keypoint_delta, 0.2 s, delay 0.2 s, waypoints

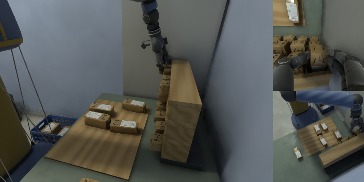R 155 256 775, 34 94 7, 26 -17 95, 46, tips 0 -34 176, 15 34 178, -15 34 178. Base. Camera 503, 1 47 88, 100 -2 0

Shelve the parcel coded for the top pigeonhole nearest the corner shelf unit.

R502501497498501497500499506t500497500i500502500m500502500 B500500499
